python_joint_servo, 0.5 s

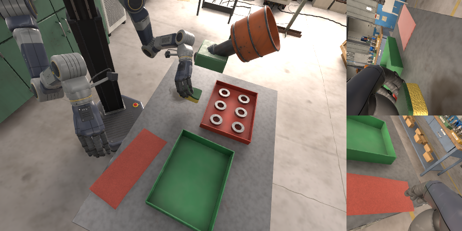R joints -3 52 -25 84 5 -98 28, 590 -51 974, 0 0 -100, 100 0 0, 96, tips 15 -12 123, 21 106 124, 4 106 125, -13 107 122, -28 104 102. L joints 96 21 -64 115 55 -77 -76, 450 343 904, 51 25 -83, -61 78 -14, 45, tips 15 -13 125, 21 -74 125, 4 -73 126, -13 -68 122, -28 -69 109. Torso joints 556. Camera 924 19 1511, -50 28 -82, 40 92 7
right.servo_j([-0.057, 0.903, -0.444, 1.464, 0.079, -1.712, 0.486])
right.gripper.move(0.096)
right.move_thumb(0.015, -0.012, 0.123)
right.move_index(0.021, 0.106, 0.124)
right.move_middle(0.004, 0.106, 0.125)
right.move_ring(-0.013, 0.107, 0.122)
right.move_little(-0.028, 0.104, 0.102)
left.servo_j([1.670, 0.362, -1.111, 2.000, 0.964, -1.347, -1.328])
left.gripper.move(0.045)
left.move_thumb(0.015, -0.013, 0.125)
left.move_index(0.021, -0.074, 0.125)
left.move_middle(0.004, -0.073, 0.126)
left.move_ring(-0.013, -0.068, 0.122)
left.move_little(-0.028, -0.069, 0.109)
torso.move(0.556)

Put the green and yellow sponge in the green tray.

right.servo_j([-0.057, 0.903, -0.444, 1.465, 0.079, -1.713, 0.486])
left.servo_j([1.456, 0.520, -0.977, 2.030, 0.976, -1.375, -1.116])
left.gripper.move(0.031)
left.move_thumb(0.015, -0.020, 0.125)
left.move_index(0.021, -0.071, 0.125)
left.move_middle(0.004, -0.071, 0.125)
left.move_ring(-0.012, -0.067, 0.122)
